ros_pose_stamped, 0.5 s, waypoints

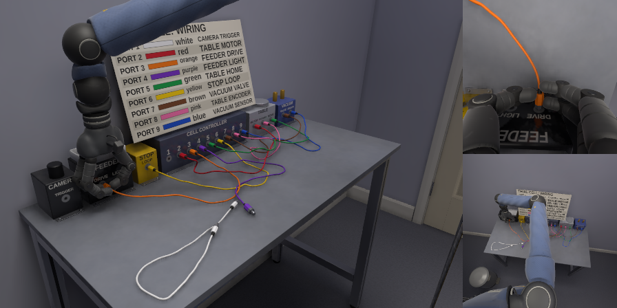R 905 -84 37, -1 0 -100, 39 92 0, 5, tips 0 -16 157, 15 8 160, -15 15 159. Camera 330 552 505, 33 -85 -41, -93 -36 0
pose: {position: {x: 0.9049, y: -0.0839, z: 0.0374}, orientation: {x: -0.196, y: -0.981, z: 0.001, w: 0.006}}
gripper: {position: 0.0054}
thumb: {thumb_x: 0.0000, thumb_y: -0.0162, thumb_z: 0.1573}
index: {index_x: 0.0152, index_y: 0.0082, index_z: 0.1598}
middle: {middle_x: -0.0152, middle_y: 0.0151, middle_z: 0.1594}

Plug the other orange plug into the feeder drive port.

pose: {position: {x: 0.9094, y: -0.0854, z: 0.0369}, orientation: {x: -0.192, y: -0.981, z: 0.001, w: 0.002}}
gripper: {position: 0.0000}
thumb: {thumb_x: 0.0000, thumb_y: -0.0006, thumb_z: 0.1484}
index: {index_x: 0.0152, index_y: -0.0058, index_z: 0.1513}
middle: {middle_x: -0.0152, middle_y: 0.0023, middle_z: 0.1522}
